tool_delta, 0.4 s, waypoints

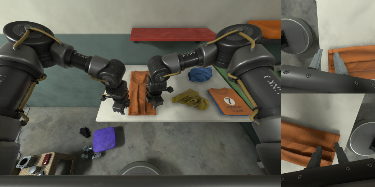R 75 511 359, 2 99 14, 42 12 -90, 36. L -100 514 320, 1 100 8, 23 -8 97, 33. Base. Head 0 49. Camera 1393, 0 75 66, 100 0 0

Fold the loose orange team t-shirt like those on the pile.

R501513508499499532497 L487517509497501481504 B500500500
